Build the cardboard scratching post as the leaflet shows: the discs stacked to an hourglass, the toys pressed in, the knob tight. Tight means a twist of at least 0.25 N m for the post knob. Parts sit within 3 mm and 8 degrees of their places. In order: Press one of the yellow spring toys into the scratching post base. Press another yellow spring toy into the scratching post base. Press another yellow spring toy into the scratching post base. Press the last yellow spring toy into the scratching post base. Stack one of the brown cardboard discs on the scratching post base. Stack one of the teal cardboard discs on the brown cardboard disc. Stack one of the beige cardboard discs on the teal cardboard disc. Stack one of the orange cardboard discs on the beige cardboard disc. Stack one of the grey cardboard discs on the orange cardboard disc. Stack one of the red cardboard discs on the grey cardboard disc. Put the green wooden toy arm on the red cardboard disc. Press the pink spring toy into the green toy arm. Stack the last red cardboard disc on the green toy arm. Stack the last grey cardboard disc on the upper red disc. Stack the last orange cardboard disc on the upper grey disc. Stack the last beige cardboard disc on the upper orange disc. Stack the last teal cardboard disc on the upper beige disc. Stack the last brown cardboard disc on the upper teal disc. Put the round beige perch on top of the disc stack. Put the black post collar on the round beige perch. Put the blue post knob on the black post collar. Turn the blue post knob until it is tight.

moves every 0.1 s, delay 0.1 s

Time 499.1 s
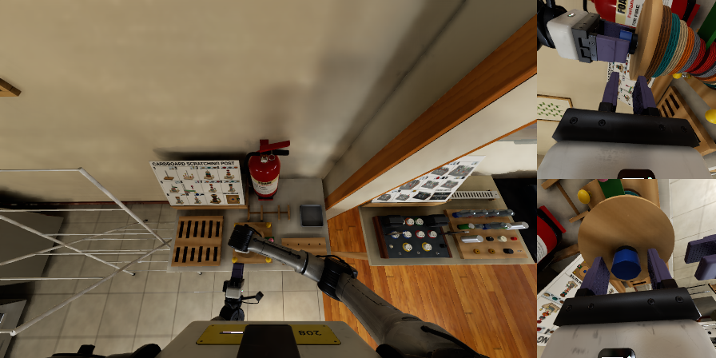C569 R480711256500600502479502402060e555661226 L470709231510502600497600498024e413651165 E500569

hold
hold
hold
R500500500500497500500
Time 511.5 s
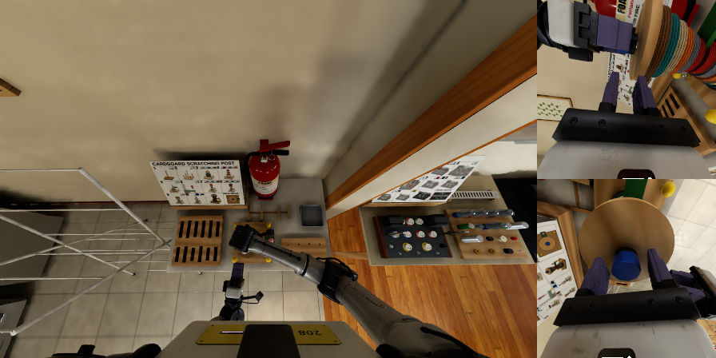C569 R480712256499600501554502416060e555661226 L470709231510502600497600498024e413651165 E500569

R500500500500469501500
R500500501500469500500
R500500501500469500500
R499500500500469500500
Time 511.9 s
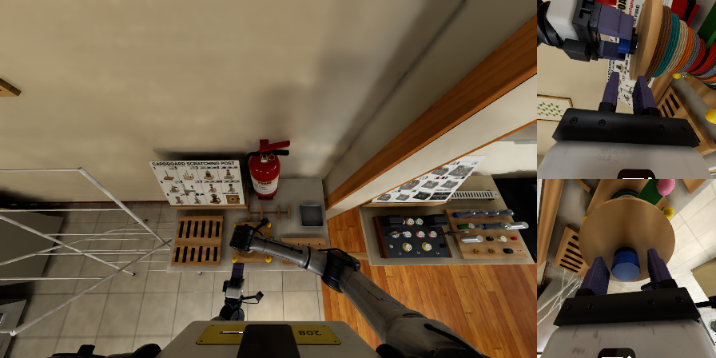C569 R479712257498600500583502444060e557659233 L470709231510502600497600498024e413651165 E500569

R500500499500470500500
R500500500499469500500
R500500500499469500500
R500500500500469500500
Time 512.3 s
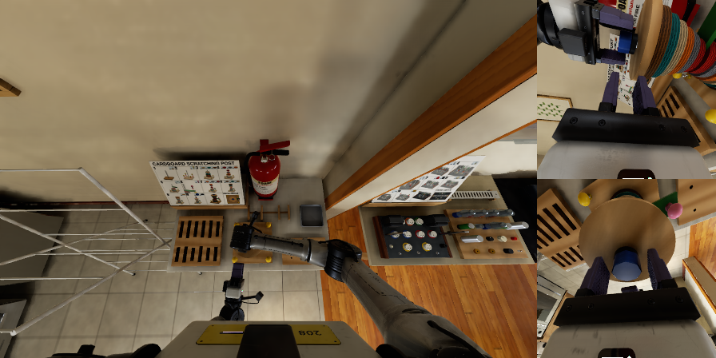C569 R478712257498600499599502487060e559656241 L470709231510502600497600498024e413651165 E500569

R500500500500469500500
R500499500500469500500
R500499501500470500500
R500500500500470500500
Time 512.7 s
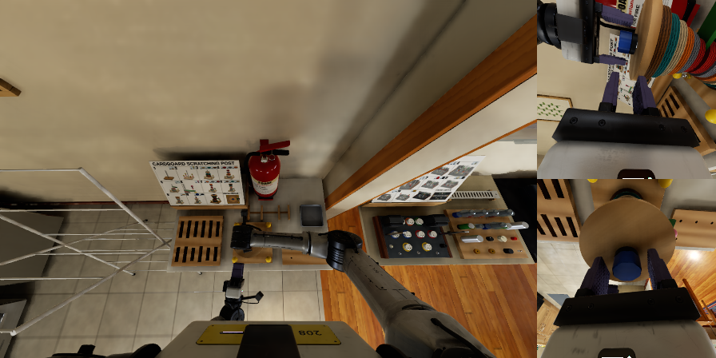C569 R478711256499600498594502533060e559653248 L470709231510502600497600498024e413651165 E500569

R500500500499469500500
R500500500499469500500
R501500500500469500500
R500500500500469501500
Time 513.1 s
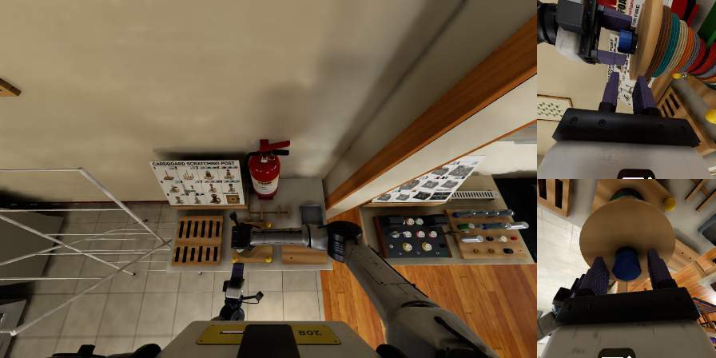C569 R477712256500600497570502572060e559649254 L470709231510502600497600498024e413651165 E500569

R500500500500469501500
R500500500500469500500
R500500500500472500500
R500500501500484500500
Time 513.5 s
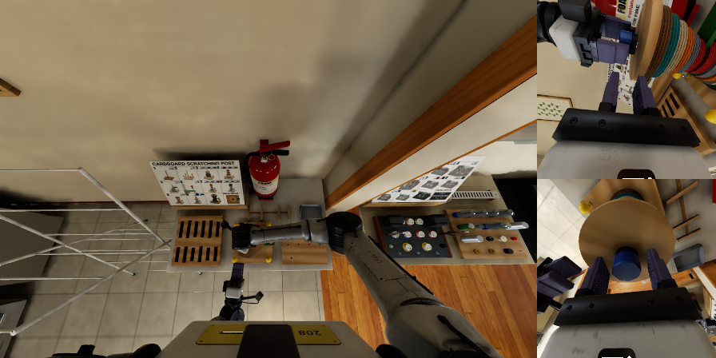C569 R477712255500600498530502595060e558644260 L470709231510502600497600498024e413651165 E500569

R500500500
hold
R499499500500500500500
hold
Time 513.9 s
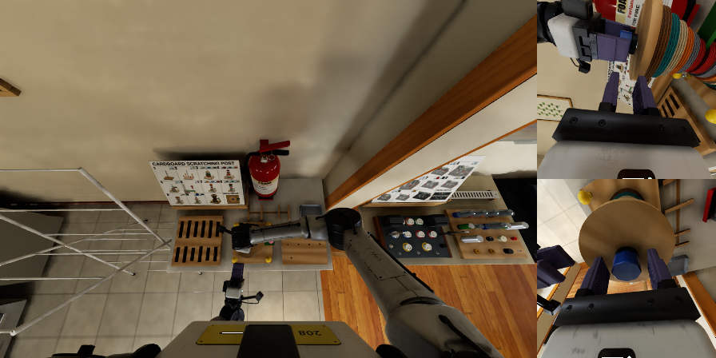C569 R477712255501600498521502598060e558644261 L470709231510502600497600498024e413651165 E500569

R500500500
hold
hold
R500500500500500500496
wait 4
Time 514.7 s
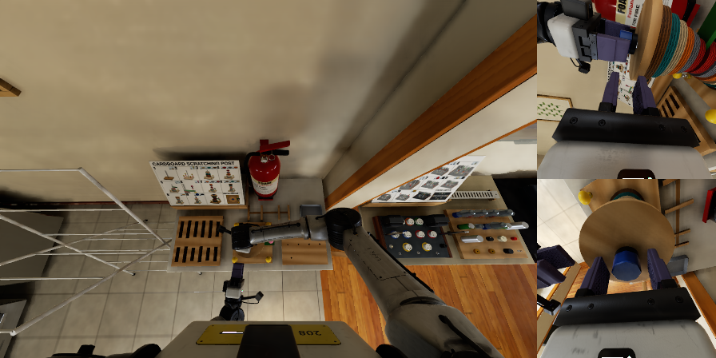C569 R477712255500600498521502598056e558644261 L470709231510502600497600498024e413651165 E500569

R500500500500500500496
hold
R500500500500500500496
hold
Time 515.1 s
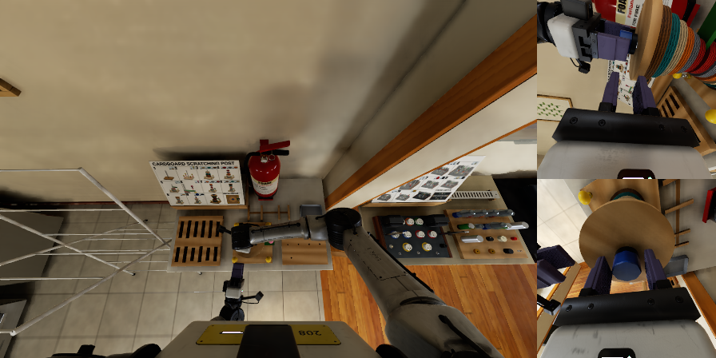C569 R477712255500600498521502598048e558644261 L470709231510502600497600498024e413651165 E500569

R500500500500500500496
hold
R500500500500500500496
hold
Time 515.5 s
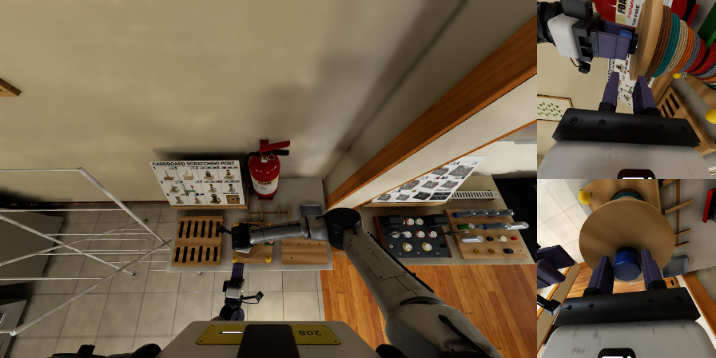C569 R477712255500600498521502598040e558644261 L470709231510502600497600498024e413651165 E500569

R500500500500500500496
hold
R500500500500500500496
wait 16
R500500500500504500500
R500500500500518500500
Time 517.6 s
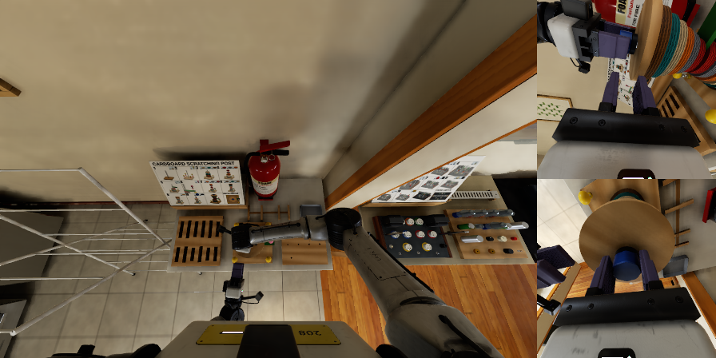C569 R477712255500600498522502598039e558644260 L470709231510502600497600498024e413651165 E500569

R500500500500532500500
R500500500500539500500
R500500500500541500500
R500500500500540500500
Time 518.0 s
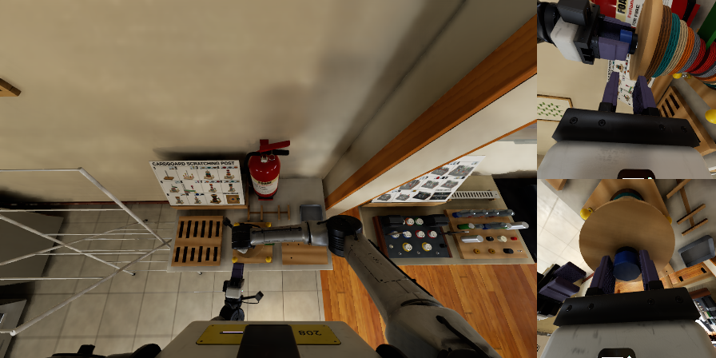C569 R477712256499600498564502577039e559650252 L470709231510502600497600498024e413651165 E500569

R500500500499540500500
R500500501499540500500
R500500501500540500500
R500500501500540500500
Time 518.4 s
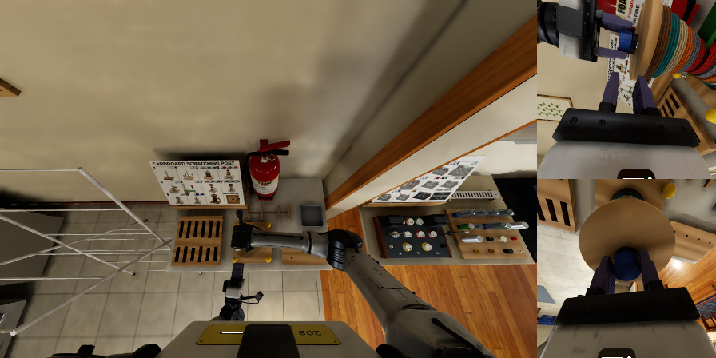C569 R478712256498600498596502528039e559656242 L470709230510502600497600498024e413651165 E500569

R500500501500540500500
R500500501500540500500
R500500501500540500500
R500500501500541499500
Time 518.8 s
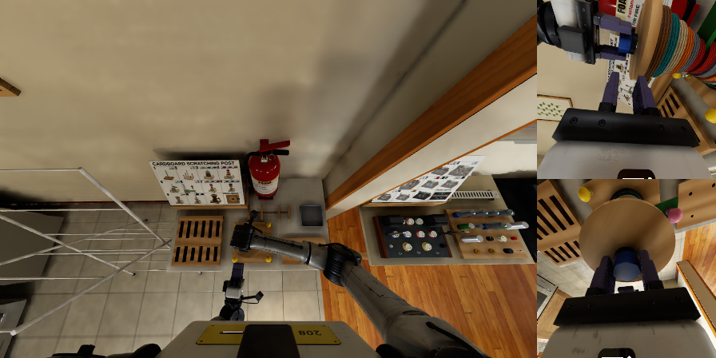C569 R479712257497600499595502469039e557660230 L470709230510502600497600498024e413651165 E500569

R500500501500540499500
R500500501500540500500
R500500501500540500500
R500500501500540500500
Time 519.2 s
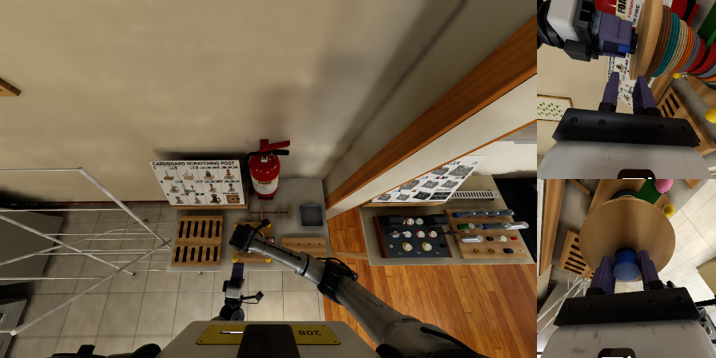C569 R479712256498600501561502420039e552663218 L470709230510502600497600498024e413651165 E500569

R500500501500540500500
R500500501500540500500
R500500500500540500500
R500500500500536499500
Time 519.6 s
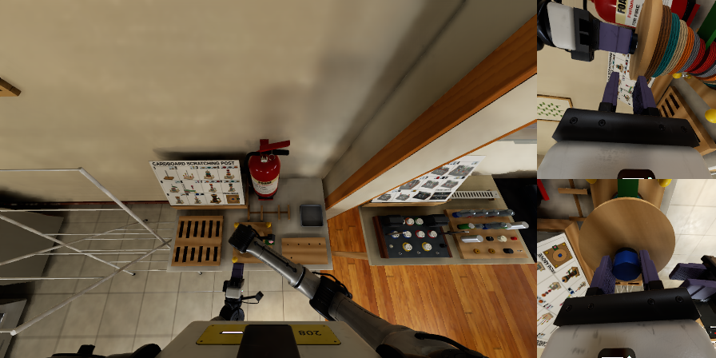C569 R480712256498600502505502400039e544663206 L470709230510502600497600498024e413651165 E500569

R500500500500521499500
R500500500500507500500
hold
hold
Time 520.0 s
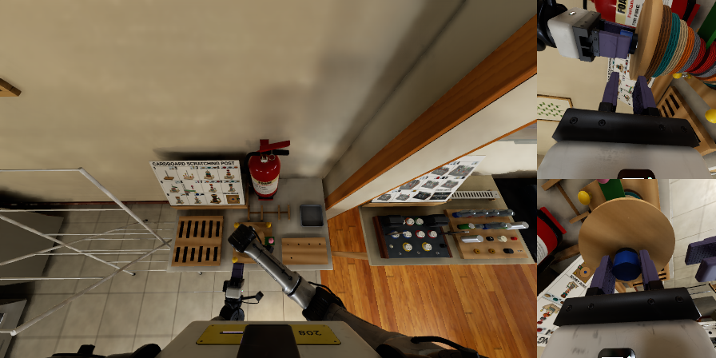C569 R480712255500600502479502402039e541663203 L470709231510502600497600498024e413651165 E500569

R500500500500500500521
hold
hold
hold
hold
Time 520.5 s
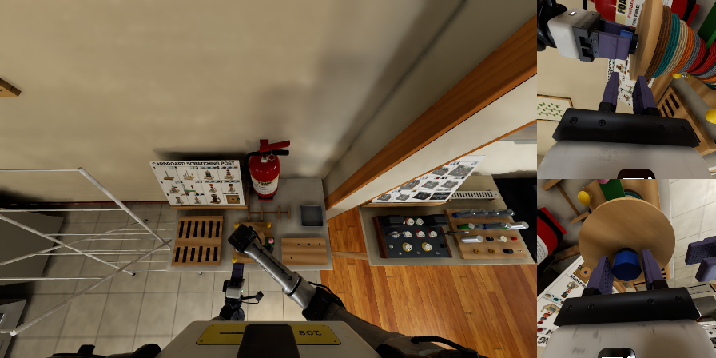C569 R480712255500600502479502402055e541663203 L470709231510502600497600498024e413651165 E500569

hold
hold
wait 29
Re506501507
Re515502520
